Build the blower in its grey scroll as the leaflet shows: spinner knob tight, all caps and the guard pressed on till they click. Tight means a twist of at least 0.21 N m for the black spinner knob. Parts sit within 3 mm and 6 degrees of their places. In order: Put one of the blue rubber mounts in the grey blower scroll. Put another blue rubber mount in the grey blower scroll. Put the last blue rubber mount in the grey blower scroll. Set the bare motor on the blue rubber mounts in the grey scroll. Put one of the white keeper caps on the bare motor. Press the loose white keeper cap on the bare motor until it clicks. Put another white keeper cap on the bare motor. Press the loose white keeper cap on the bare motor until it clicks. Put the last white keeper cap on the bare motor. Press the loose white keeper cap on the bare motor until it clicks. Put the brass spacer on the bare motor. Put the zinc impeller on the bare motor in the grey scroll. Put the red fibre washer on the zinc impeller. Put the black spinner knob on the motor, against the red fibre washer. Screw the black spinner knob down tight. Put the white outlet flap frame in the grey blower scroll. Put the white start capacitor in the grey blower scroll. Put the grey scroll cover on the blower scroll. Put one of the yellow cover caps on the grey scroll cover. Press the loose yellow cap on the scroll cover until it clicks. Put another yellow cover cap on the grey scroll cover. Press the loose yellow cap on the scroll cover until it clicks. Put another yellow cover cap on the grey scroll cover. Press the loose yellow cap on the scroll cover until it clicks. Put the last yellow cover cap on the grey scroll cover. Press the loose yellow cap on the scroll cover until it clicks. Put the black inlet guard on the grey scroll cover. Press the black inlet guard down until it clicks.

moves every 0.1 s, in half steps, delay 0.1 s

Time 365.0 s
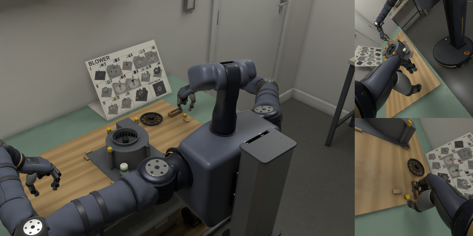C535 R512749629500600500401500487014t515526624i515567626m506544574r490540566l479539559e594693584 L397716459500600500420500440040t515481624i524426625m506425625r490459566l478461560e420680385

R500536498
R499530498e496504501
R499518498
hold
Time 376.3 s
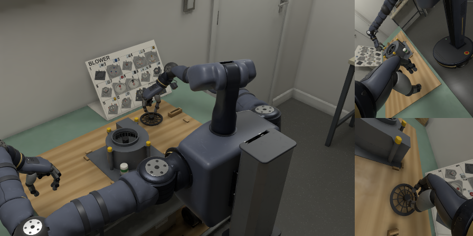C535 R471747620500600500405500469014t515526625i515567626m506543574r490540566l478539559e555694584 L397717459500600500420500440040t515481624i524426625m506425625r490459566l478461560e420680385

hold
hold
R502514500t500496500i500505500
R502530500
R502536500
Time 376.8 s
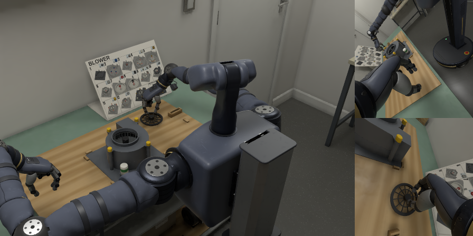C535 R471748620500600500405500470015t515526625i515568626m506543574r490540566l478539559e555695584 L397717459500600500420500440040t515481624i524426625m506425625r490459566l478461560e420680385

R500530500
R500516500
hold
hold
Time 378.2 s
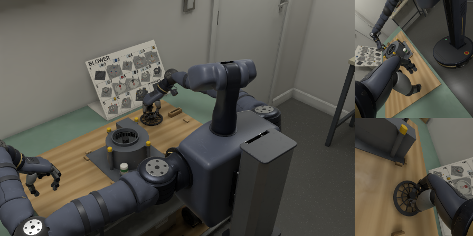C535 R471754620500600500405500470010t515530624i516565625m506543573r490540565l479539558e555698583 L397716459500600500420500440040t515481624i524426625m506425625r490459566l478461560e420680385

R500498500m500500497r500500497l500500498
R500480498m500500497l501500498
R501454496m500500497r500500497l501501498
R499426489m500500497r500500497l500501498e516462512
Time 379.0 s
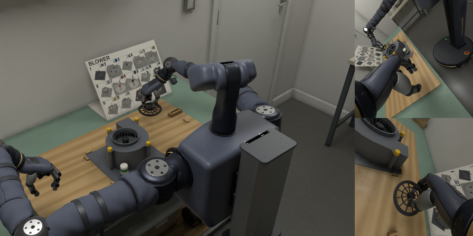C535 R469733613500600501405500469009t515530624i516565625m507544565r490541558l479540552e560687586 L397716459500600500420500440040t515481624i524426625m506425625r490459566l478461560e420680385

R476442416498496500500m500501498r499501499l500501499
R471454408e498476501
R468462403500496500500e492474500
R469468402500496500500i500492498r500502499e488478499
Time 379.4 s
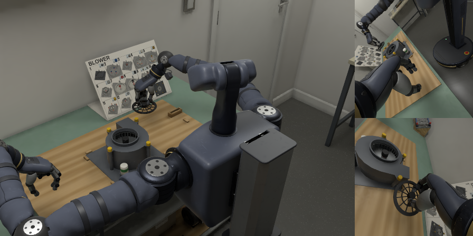C535 R463721595500600500406500467010t515530624i516565625m507545563r490542556l478541551e560681586 L397716459500600500420500440040t515481624i524426625m506425625r490459566l478461560e420680385

R469472402500496500500e478480497
R470478404498496500500e477480494
R474486405498496500500
R474490405
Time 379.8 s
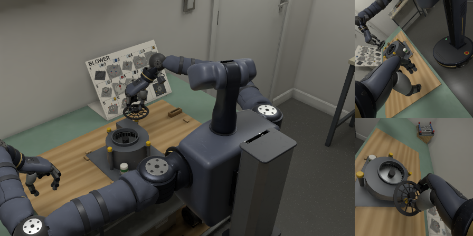C535 R457716576500600501407501464010t515530624i515565625m507545563r490543556l478541551e557678585 L397717459500600500420500440040t515481624i524426625m506425625r490459566l478461560e420680385

R473496403500496502500
R475512411
R477526426500496500500
R486536457
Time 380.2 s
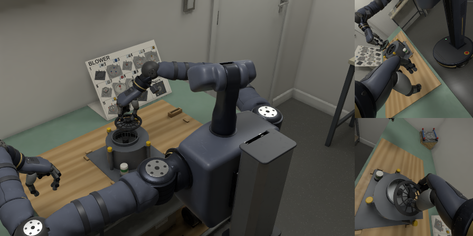C535 R451717554500600500408500462010t515530624i515565625m507545563r490543556l478541551e548677583 L397716459500600500420500440040t515481624i524426625m506425625r490459566l478461560e420680386

R494538484
R500524498
R502508500
hold
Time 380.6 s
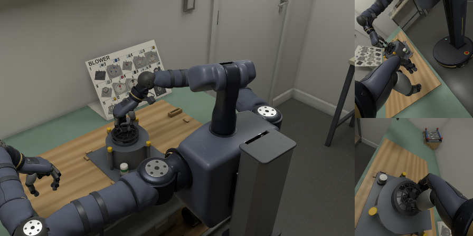C535 R449723550500600500408500461010t515530624i515565625m507545563r490543556l478541551e547680582 L397716459500600500420500440040t515481624i524426625m506425625r490459566l478461560e420680386

hold
hold
R500500502501500502500
R499502504505500503500
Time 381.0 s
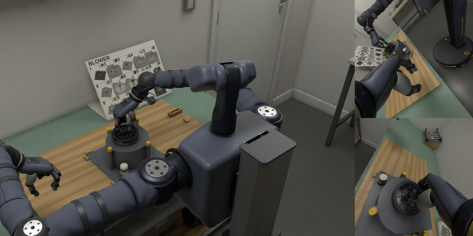C535 R449723550500600500408500461010t515530624i515565625m507545563r490543556l478541551e547680582 L397717459500600500420500440040t515481624i524426625m506425625r490459566l478461560e420680386

R501504502509500504500e502486500
R502504500509500504500
R500504500
R500506500
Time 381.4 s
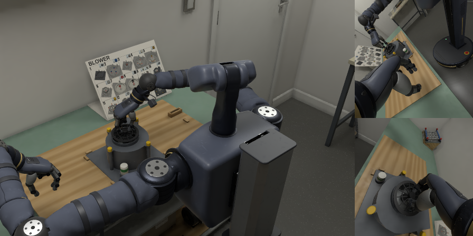C535 R449724550497600506408500461010t515530624i515565625m507545563r490543556l478541551e548678583 L397717459500600500420500440040t515481624i524426625m506425625r490459566l478461560e420680386

R500506498
R501504496
R501502494
R501500494t499508498
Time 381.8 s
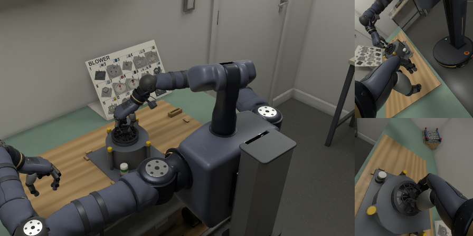C535 R449725550497600506408500461010t515530624i515565625m507545563r490543556l478541551e548679583 L397717459500600500420500440040t515481624i524426625m506425625r490459566l478461560e420680386

R500500498496500499500
R500502500495500497500
R500504502493500496500
R500504502493500496500
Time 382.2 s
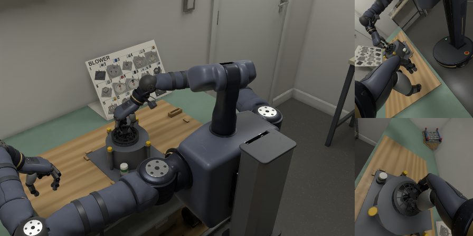C535 R449725549499600503408500461009t514530624i515565625m507545563r490543556l478541551e547680582 L397716459500600500420500440040t515481624i524426625m506425625r490459566l478461560e420680386

R499504504493500496500
R499504504494500499500
R499504504496500499500
hold
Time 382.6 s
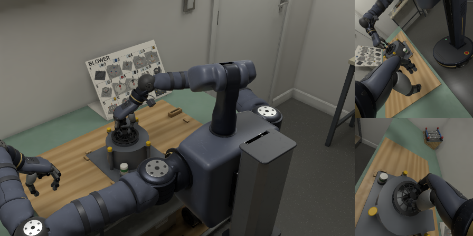C535 R449726550501600498408500461009t514530624i515565625m507545563r490543556l478541551e547681582 L397717459500600500420500440040t515481624i524426625m506425625r490459566l478461560e420680386

R500500502
Rt502508498i502491498
hold
hold
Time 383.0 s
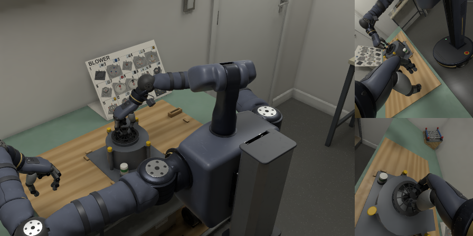C535 R449727550501600498408500461009t515530624i516565625m507545563r490543556l478541551e547681582 L397717459500600500420500440040t515481624i524426625m506425625r490459566l478461560e420680386

Rt500504499i500496499
R502498500t499500500i499500500
Rt499499500i499502500
R500494500t500497500i500503500
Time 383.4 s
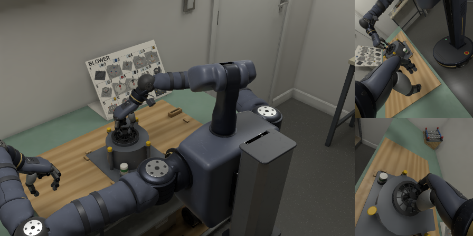C535 R449726550501600498408500461011t515529624i515566625m507545563r490543556l478541551e547681582 L397717459500600500420500440040t515481624i524426625m506425625r490459566l478461560e420680386

R500484500t500497500i500503500
R500476500
R500484500t500497500m500499505r500498504l500500503
Rt500497500i500501500m500498507l500499503
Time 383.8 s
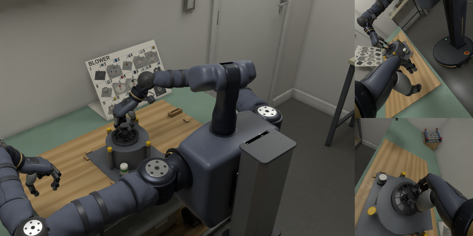C535 R449723550501600498408500461015t514526624i515569625m507545563r490543556l478541551e547680582 L397716459500600500420500440040t515481624i524426625m506425625r490459566l478461560e420680386

R500500500i500501500m500498508r500498507l501498506
Rm500500503r500500504
Rt501504500i500497500m500501505r500499506l501499505
R500500498i500496500
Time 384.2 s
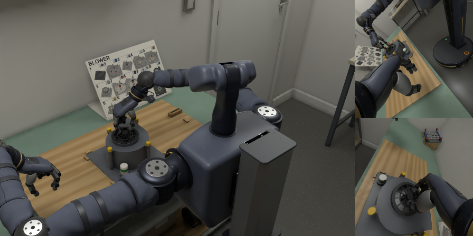C535 R449723550501600498408500461017t514525624i515569625m507543571r490541563l479539558e547680582 L397717459500600500420500440040t515481624i524426625m506425625r490459566l478461560e420680386

R500502498i500496500l500500502
Rt500503500i500496500
R500504500t500503500i500496500
R500506500t500503500i500496500
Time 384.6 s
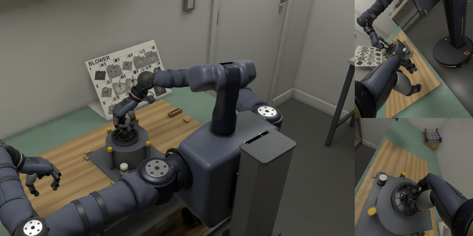C535 R449723550501600498408500461010t515529624i515564625m507543574r490540566l479539560e547680582 L397717459500600500420500440040t515481624i524426625m506425625r490459566l478461560e420680386

R500508500t500503500i500496500
R502510500t500503500i501496500
R502510500t500501500i500499500
R502510500t500506498i501493498m500500499r500500499l500500499
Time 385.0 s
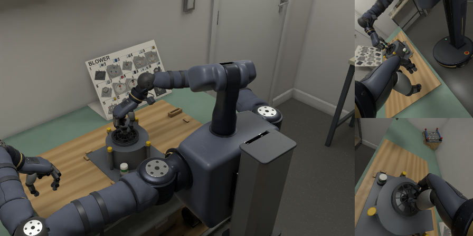C535 R449725550501600498408500461006t515532624i516562626m507543574r490540566l479539560e547681582 L397716459500600500420500440040t515481624i524426625m506425625r490459566l478461560e420680386

R502510500m500500498r500500498l500500498
R502510500i501492498m500500497r500500497
Rt501506499l500500498
hold
Rr500501499
R502506500t501505499i501495499
R504490501t500501500i500498500r500500501
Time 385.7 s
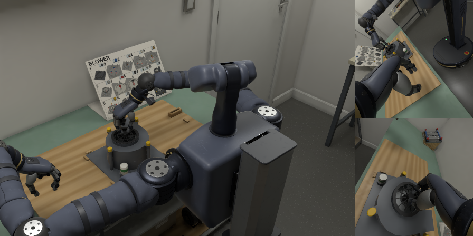C535 R449725550500600498408499461005t515532624i515561625m507544571r490540563l478539557e547681582 L397716459500600500420500440040t515481624i524426625m506425625r490459566l478461560e420680386

R508470500t500499500i500501500r500499501
R524446504t500496500i500503500
R541432508t500488500i500513500m500500502r500500501l500500501e536462511
R561432511t500488500i499513500r500500502l500500502 Le500496500
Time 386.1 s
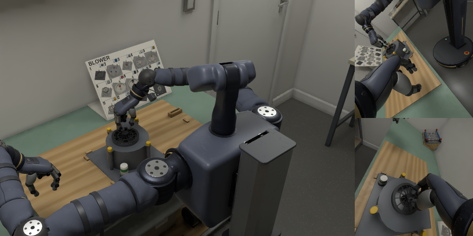C535 R451719550501600498408500461005t515532624i516561625m507544571r490540564l478539557e549678583 L397717459500600500420500440040t515481624i524426625m506425625r490459566l478461560e420680386

R573440512
R577446515m499500501
R576446517l501500501e574472508
R577462515t500499501m500500501e573482506
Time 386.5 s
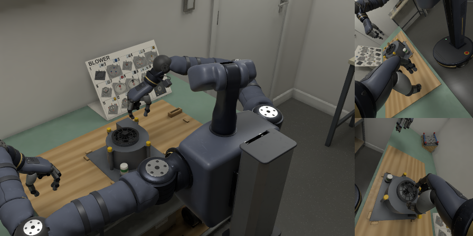C535 R466705553500600498408500461023t515521624i515574625m507543573r490540565l478539559e562672586 L397716459500600500420500440040t515481624i524426625m506425625r490459566l478461560e420680385

R569478513m500500501
R545504509
R517524504
R502520500
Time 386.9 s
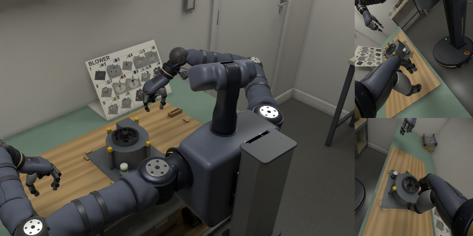C535 R480701556500600498408500461024t515519625i515574625m506543574r490540566l479539559e576672587 L398716459500600500420500440040t515481624i524426625m506425625r490459566l478461560e420680385

hold
R500500500
hold
hold
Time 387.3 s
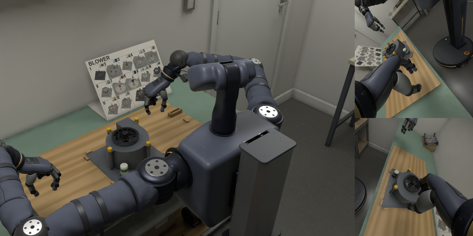C535 R480703556501600498408500461024t515520625i515574625m506543574r490540566l479539559e576672587 L397717459500600500420500440040t515481624i524426625m506425625r490459566l478461560e420680385

hold
hold
hold
hold
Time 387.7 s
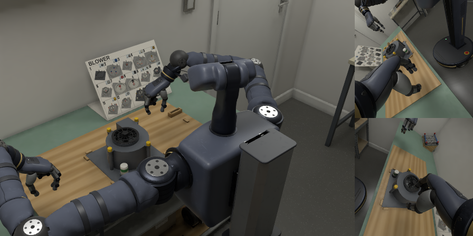C535 R480703556501600498408500461024t515520625i515574625m506543574r490540566l479539559e576672587 L397717459500600500420500440040t515481624i524426625m506425625r490459566l478461560e420680385

hold
hold
hold
hold
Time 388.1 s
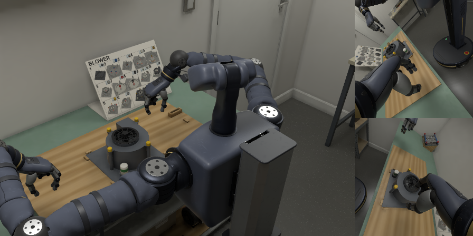C535 R480703556501600498408500461024t515520625i515574625m506543574r490540566l479539559e576672587 L397716459500600500420500440040t515481624i524426625m506425625r490459566l478461560e420680385

done
